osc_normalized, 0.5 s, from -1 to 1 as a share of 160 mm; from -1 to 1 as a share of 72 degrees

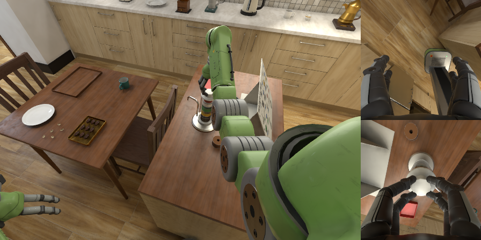R 609 -468 235, 0 0 -100, 37 93 0, 19, tips 20 -16 146, 18 19 146, -18 19 146, -18 -17 146. L 416 306 202, 0 0 -100, 0 -100 0, 126, tips 18 74 147, 18 -74 147, -18 -74 147, -18 74 147. Base. Head -28 50. Camera 101 -38 796, 57 -30 -77, -47 -88 0

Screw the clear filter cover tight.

[-0.003, -0.006, -0.002, -0.002, 0.002, -0.269, 0.93, 0.000, 0.000, 0.000, 0.000, 0.000, 0.000, 0.000, 0.000, 0.000, 0.000, 0.000, 0.000, 0.000, 0.000, 0.000, 0.000, 0.000, 0.000, -1.00, 0.000, 0.000, 0.000, 0.000, 0.000, 0.000, 0.000, 0.000, 0.000, 0.000, 0.000, 0.000, 0.000, 0.000, 0.000, 0.000, 0.000]
